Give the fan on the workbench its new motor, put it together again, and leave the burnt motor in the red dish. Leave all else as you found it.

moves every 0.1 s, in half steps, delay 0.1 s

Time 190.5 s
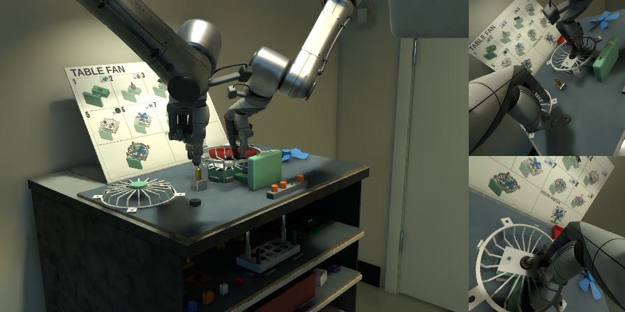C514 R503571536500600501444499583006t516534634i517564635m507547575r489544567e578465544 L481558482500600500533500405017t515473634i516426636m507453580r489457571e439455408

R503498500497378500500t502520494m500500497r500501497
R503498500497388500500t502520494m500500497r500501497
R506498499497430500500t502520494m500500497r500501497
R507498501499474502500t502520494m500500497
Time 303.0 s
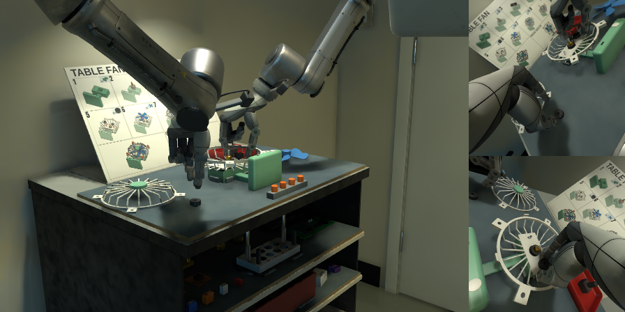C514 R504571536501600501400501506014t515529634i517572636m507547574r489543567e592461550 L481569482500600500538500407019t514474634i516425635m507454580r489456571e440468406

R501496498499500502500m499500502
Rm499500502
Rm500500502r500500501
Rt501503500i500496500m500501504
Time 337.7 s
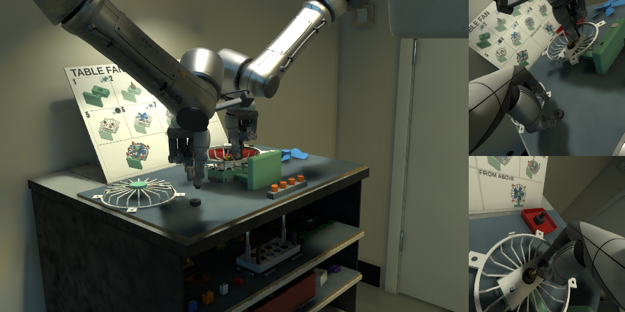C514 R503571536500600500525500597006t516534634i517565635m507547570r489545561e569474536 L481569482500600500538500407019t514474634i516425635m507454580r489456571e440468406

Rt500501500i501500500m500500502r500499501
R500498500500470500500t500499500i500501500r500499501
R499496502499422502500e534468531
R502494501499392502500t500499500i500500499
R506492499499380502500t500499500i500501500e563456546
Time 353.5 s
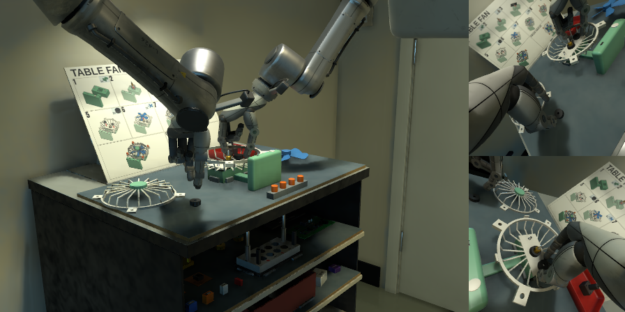C514 R503571536500600500400500505013t515530634i516571635m507547577r489544570e593462550 L481569482500600500538500407019t514474634i516425635m507454580r489456571e440468406

Rt501504500i500497500
Rt501504500
Rt500499500i500496500m500501501
Ri500496500
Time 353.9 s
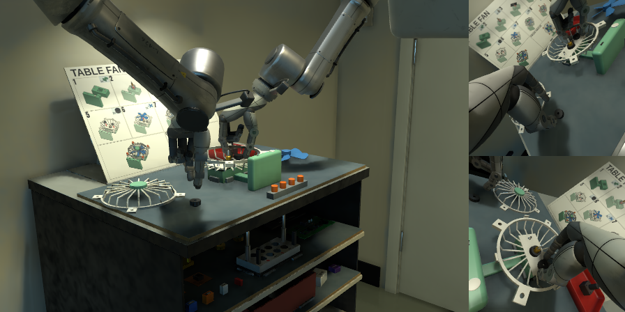C514 R503571536500600500400500505010t515532634i517569635m506546580r489544572e593463550 L481569482500600500538500407019t514474634i516425635m507454580r489456571e440468406

R501498498500502500500i500496500
R501498498500514500500i500496500
R501498498500554500500i500496500e482500494
R501498498500596500500t500501500i500499500e461504485
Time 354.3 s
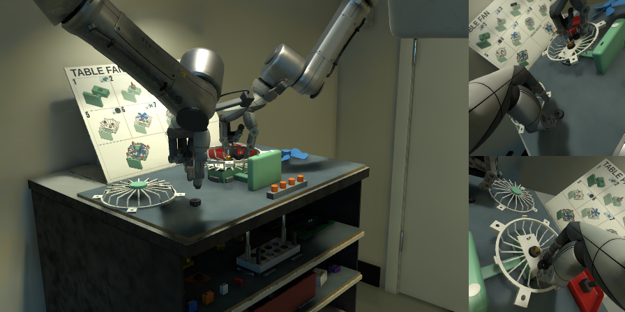C514 R503571536500600499401500515010t515530634i517565635m507547580r489544572e593463550 L481569482500600500538500407019t514474634i516425635m507454580r489456571e440468406

R503498500502616501500t501506499i501496499m500500499r500500499e447516477
R504498498503620500500t501512497i502491496m500500496r500500497e438524470
R504500498502620497500t501516496i502487495
R504500498502620497500t501514496m500500497r500500497e427542454
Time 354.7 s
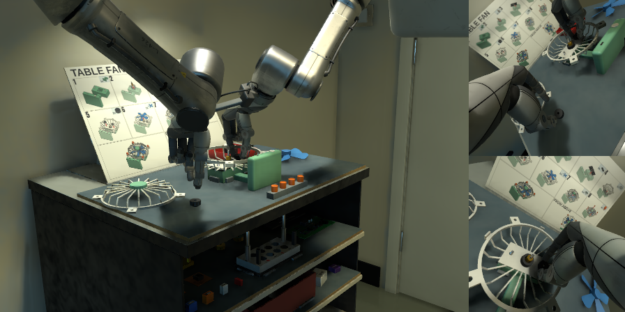C514 R503571536498600499444500583008t515532634i518564635m507547578r489544570e584465547 L481569481500600500538500407019t514474634i516425635m507454580r489456571e440468406

R502498497502620497500t501514496m500500497r500500497
R504498495502608497500t501514496i502488496m500500497r500500497e432542447
R504498495502566497500t501514496m500500497r500500497
Rt501513497m500500497r500501497
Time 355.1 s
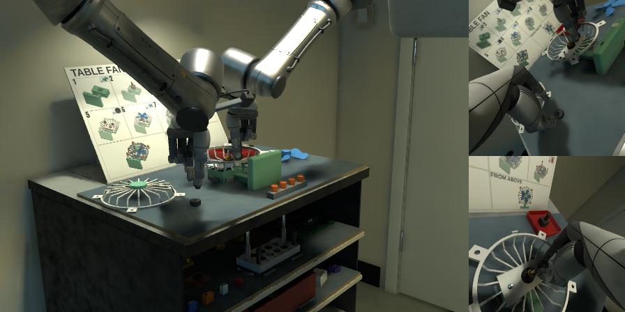C514 R503571536499600499521501598007t516533634i517564635m507548574r489544566e571474538 L481569482500600500538500407019t514474634i516425635m507454580r489456571e440468406

R502498497501504498500t501512497m500500497r500501497
Rt501512497m500500497r500501497
Rt501508498i501491497
Rt500502499i500497499m500500501r500500501
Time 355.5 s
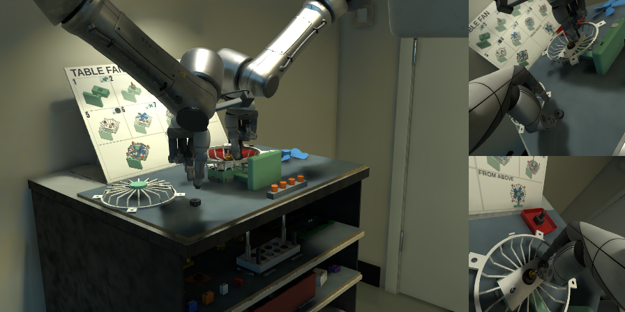C514 R503571536500600500526500597007t516533634i518564635m507548570r489545562e569475536 L481569482500600500538500407019t514474634i516425635m507454580r489456571e440468406

R501498498500488500500t500499500i500501500m500500502
R501498498500446500500
R501498498500404500500t500499500e546466538
R503494500499384502500t500499500i500500499e560454546
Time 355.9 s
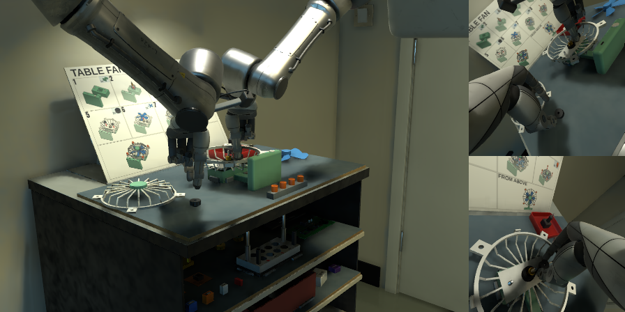C514 R503571536500600500509500600009t516532634i517567635m507548572r489545563e571473538 L481569481501600500538500407019t514474634i516425635m507454580r489456571e440468406

R503492500499378502500t500497500i500502500e564456545
R503494500499378502500i500502500e568462540
R504498498498378503500r500499501
R504500498496378502500i499503500m500500502r500499504e560488526
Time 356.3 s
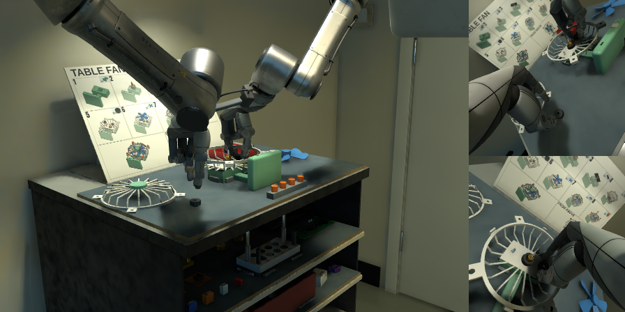C514 R502570536501600501422500563013t515529634i518568635m507548572r489545563e583464546 L481569482500600500538500407019t514474634i516425635m507454580r489456571e440468406

R507502501497390500500t500501500m500501504r500499506
R506500502499432502500
Rm500500502r500500503
Rm500500502r500500502
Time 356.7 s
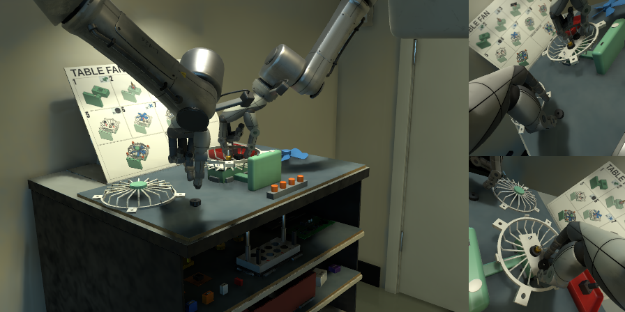C514 R503571536500600501400500505014t515530634i517571635m507548576r489544569e592462550 L481569482500600500538500407019t514474634i516425635m507454580r489456571e440468406

R501498498497500500500m500500502
R501498498m500500502
Rm500500502
Rt500501500i499499500m500499503
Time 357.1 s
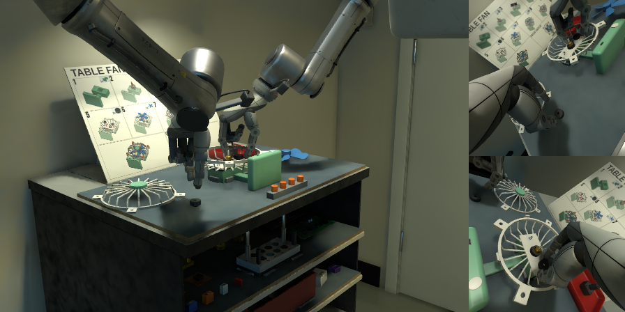C514 R503571536500600500400500505014t515530634i517571635m507548578r489544571e593463550 L481569482500600500538500407019t514474634i516425635m507454580r489456571e440468406

Rt501504500i500496500
hold
R501498498500502500500i500495500
Rt499498500i500496500
Ri501495500
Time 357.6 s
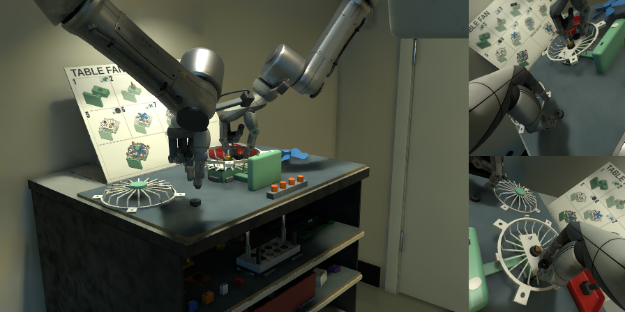C514 R503571536500600500400500506009t515532634i517568635m507547580r489544571e593463550 L481569482500600500538500407019t514474634i516425635m507454580r489456571e440468406

R501498498502512501500t500504499i500497499m500500499
R503498500502554501500t501510498i501492497m500500497r500500498e482500494
R503498500500596500500t501514497i501489496m500500496r500500497
R501498498500616500500t501514497i502488496r500500497e447516477
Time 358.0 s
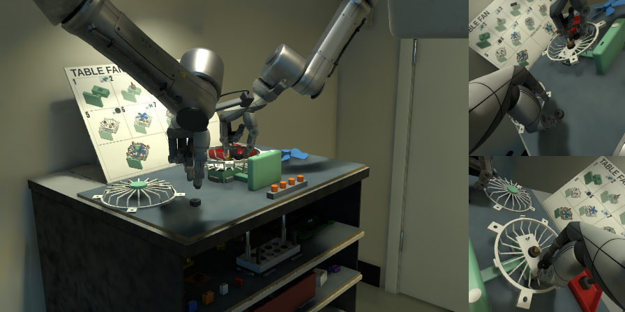C514 R503571536500600500403500522008t515532634i517565635m507547579r489544571e592462550 L481569482500600500538500407019t514474634i516425635m507454580r489456571e440468406

R501498498501620498500t501514496m500500497r500500497e436528468
R502498497503620500500t501514496m500500497r500500497e429534461
R502498497504620498500t501515496m500500497r500500497
R502498497502620497500t501514496i502488496m500500497r500501497e425546447
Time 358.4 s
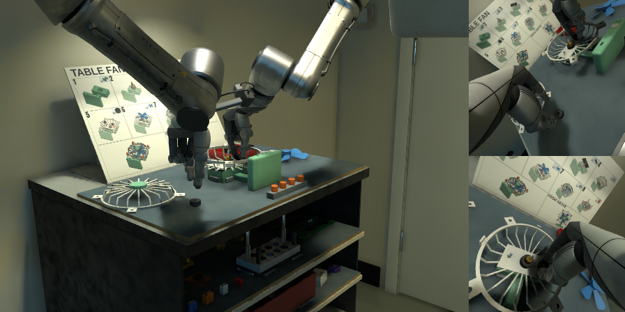C514 R503571536499600499454500589007t516533634i517564635m507547575r489544566e581467545 L481569482500600500538500407019t514474634i516425635m507454580r489456571e440468406

R502498497502608497500t501514496m500500497r500501497
R501498496502566497500t501514496m500500497r500501497
R501498496t501514496m500500497
R502498497501504498500t501513497m500500497r500501498
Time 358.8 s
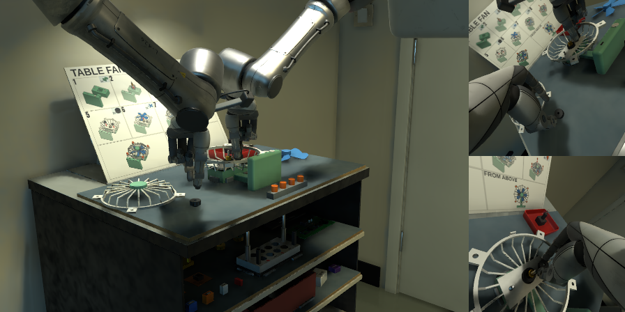C514 R503571536499600500524500597007t516533634i517564635m507548571r489545562e570475537 L481569482500600500538500407019t514474634i516425635m507454580r489456571e440468406

Rt501513497i502488496m500501497
Rt500509497i501491497m500501499 L501500498t500498500
Rt500502499i500497499m500500501r500500501 L501514498t500499500i500501500
Rt500499500i499500500r500499501 L502528501
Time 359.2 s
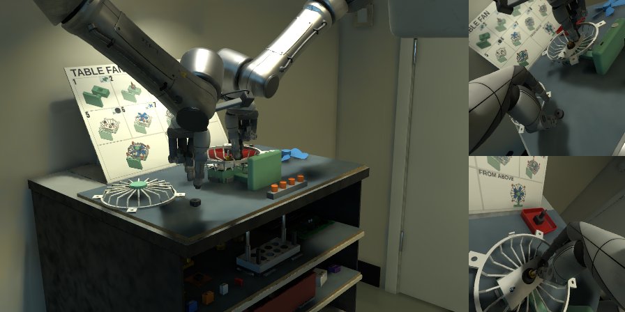C514 R503571536500600500525500597007t516534634i518565635m507548568r489546561e569476536 L481569482500600500538500407018t515474634i516425635m507454580r489456571e440468406

Rt500499500 L503536500
R501494498t500499500i500500499 L503536500
R501478498t500499500 L503532500e507520511
R504460501500496500500t499497500i500502500 L503524500e505514509
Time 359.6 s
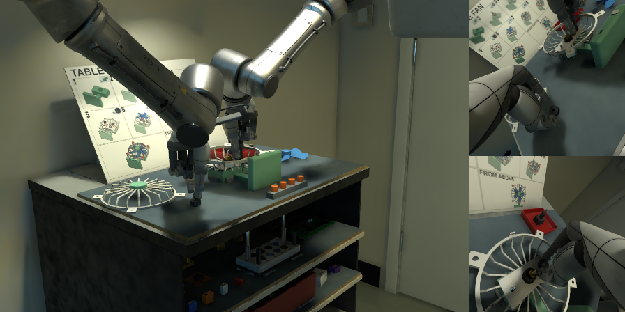C514 R503571536500600500525499597009t516532634i517567635m507548569r489545562e569475536 L481577482500600500538500407017t515473634i516425635m507454580r489456571e441474406

R508440506500482500500t500498500i500503500m500499502r500500501e516450522 Le504510505
R517432518500468500500i500504500m500498504r500499505e532438534 L504502498
R537442541500458500500t500499500i500503500m500497505r500499506e562438548 L503498500499500502500
R560462564499452502500m499500507r500499506e591444555
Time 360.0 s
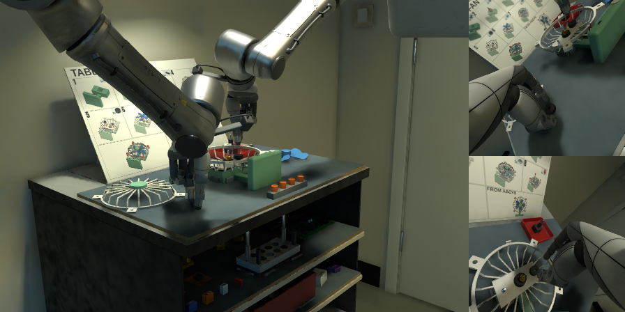C514 R504561537500600501516499599012t515530634i517569635m507547571r489545562e573466541 L481580482501600500538500407017t515473634i516425635m507454580r489456571e442476407

R575482583497446500500r500500505
R580494590498442499500i499500500m500501504
R583500589500442500500e630474537
R580500587499444502500m500501502r500500501e622470526
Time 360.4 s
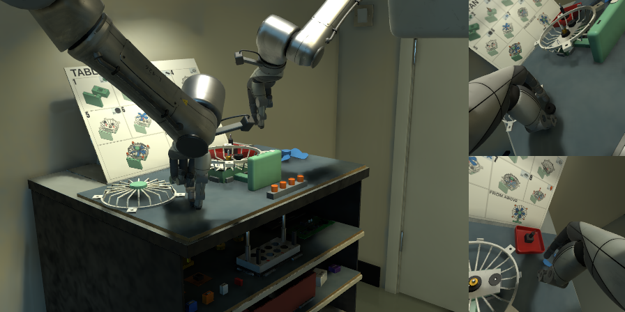C514 R518555553501600501474500597014t515529634i517572635m507546578r489544570e596456552 L481580482500600499538500407017t515473634i516425635m507454580r489456571e442476407

R568502575499446502500
R558506562499450502500
R545514547499458502500
R531518532499466502500
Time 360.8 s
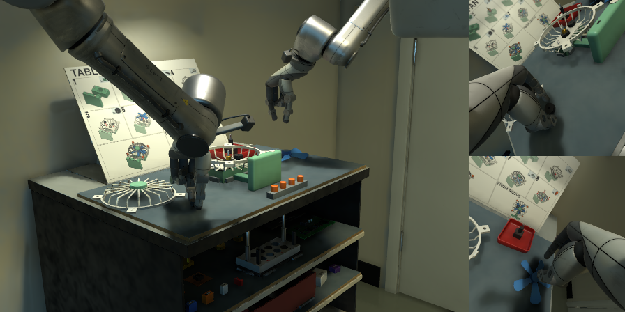C514 R532555569500600501439500579014t515529634i516572635m507547580r489544571e619451556 L481580482500600500538500407017t515473634i516425635m507454580r489456571e442476407

R516512515499482502500
R506504505
hold
R501498498500500500500
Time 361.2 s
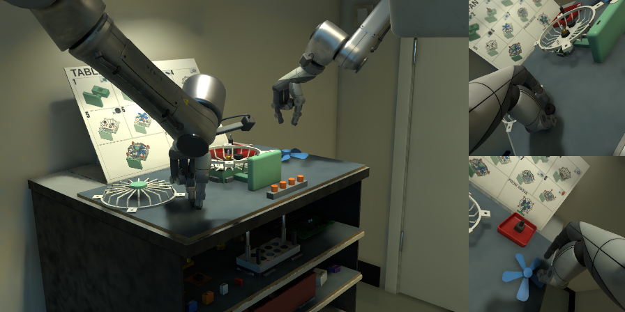C514 R536558574500600500427500568014t515529634i516572635m507547580r489544571e625452556 L481580482500600499538500407017t515473634i516425635m507454580r489456571e442476407

hold
hold
Ri500500501
Rt499495502i500507502
Rt497483502i499520502
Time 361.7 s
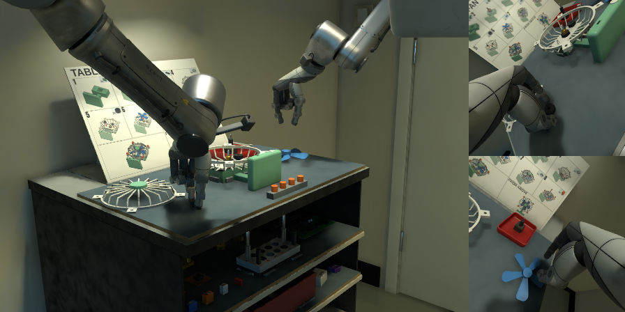C514 R537558574500600500427500568015t515529634i516573636m507547580r489544571e625452556 L481580482500600499538500407017t515473634i516425635m507454580r489456571e442476407

Rt495470501i500532500
Rt495468498i500531497
Rt497477496
hold
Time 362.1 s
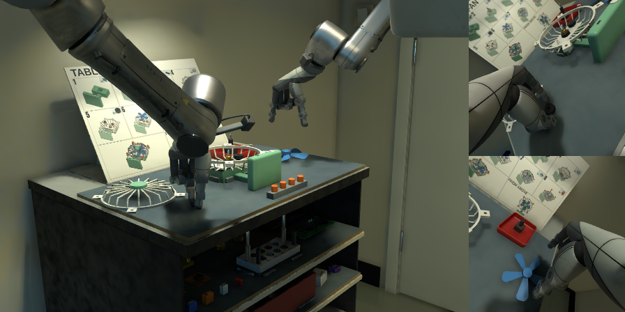C514 R537558574500600500427500568059t510501636i516604636m507547580r489544571e625452556 L481580482500600499538500407017t515473634i516425635m507454580r489456571e442476407

hold
Rt500499500
Lt500499500
Lt501496500i500504500
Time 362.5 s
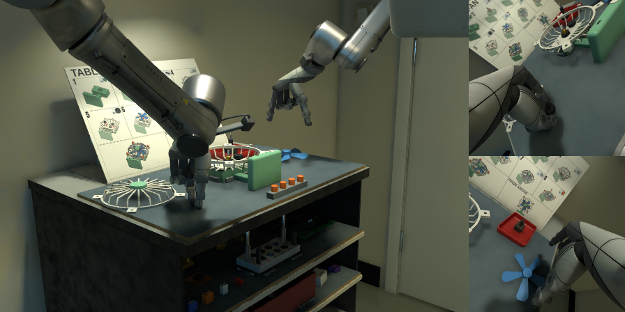C514 R537558574500600500427500568074t509490633i516612634m507547580r489544571e625452556 L481580482500600499538500407017t515473634i516425635m507454580r489456571e442476407

Lt501495500i500505500
Lt501495500i500505500
Lt501496500i500505500
Lt500496500i500505500
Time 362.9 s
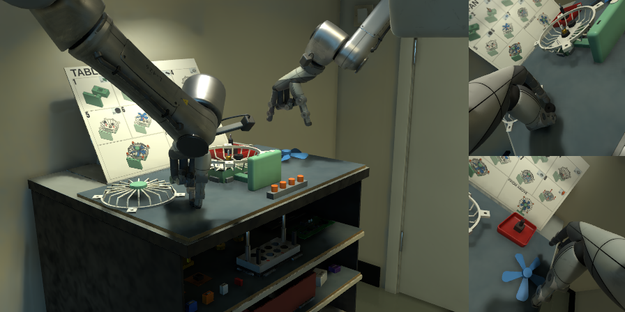C514 R537558574500600500427500568073t509490633i516612634m507547580r489544571e625452556 L481580482500600499538500407010t516468634i516430636m507454580r489456571e442476407

Lt501496500i501505500
Lt500499499i500502499
Lt500495498i501506498m500500499r500500499
Lt501491497i501510497m500500497r500500497
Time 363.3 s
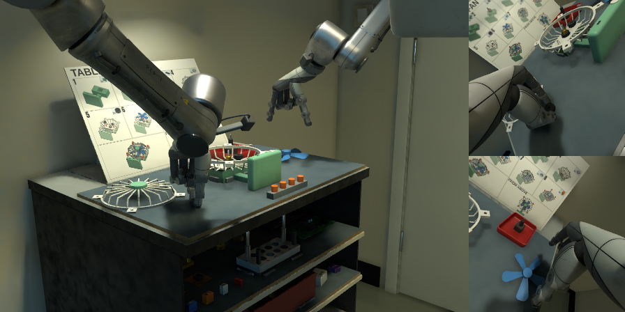C514 R537558574500600500427500568073t509490633i516612634m507547580r489544571e625452556 L481580482500600500538500407007t516466634i517432636m507453580r489456571e442476407

Lt501488497i502511497m500500496
L500484497t501489497r500500497
L500466500t501489497m500500497r500500497
L502444501500486500500t501489497i501510497m500500497r500500497
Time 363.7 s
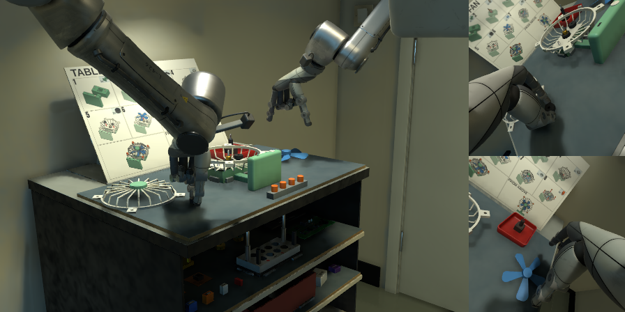C514 R536558574500600500427500568073t509490633i516612634m507547580r489544571e625452556 L481578482500600500538500407006t516465634i517434635m507453576r489456568e442475407

L502430504500468500500t501489497m500500497r500500497e496466515
L504422511500452500500t501489497m500500497r500499497e501466531
L508420526500440500500e510474553
L515440549499432502500t501489497m500500497r500499497e527496586
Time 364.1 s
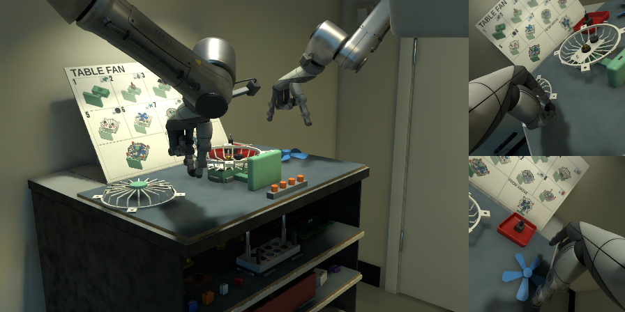C514 R537558574500600500427500568073t509490633i516612634m507547580r489544571e625452556 L481563484501600500561500420006t516465634i517434635m507453573r489456564e441469409

L522468573499426502500e548520615
L524488587499422502500t501489497m500500497r500499498e564538623
L526496591499420502500e575544619
L526496591498422503500t501489497m500499498r500499499e586544614
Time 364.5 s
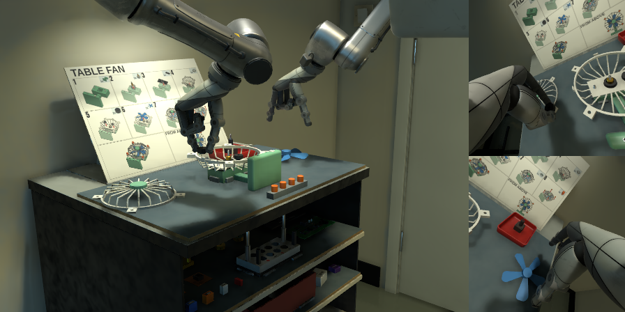C514 R537558574500600500427500568073t509490633i516612634m507547580r489544571e625452556 L485557500501600500593499464006t516465634i517434635m507453569r489454561e449471429

L527496589499426502500e590542602
L525504582500432503500e594538591
L523514576500440503500e596536579
L516526551500456503500e578532556
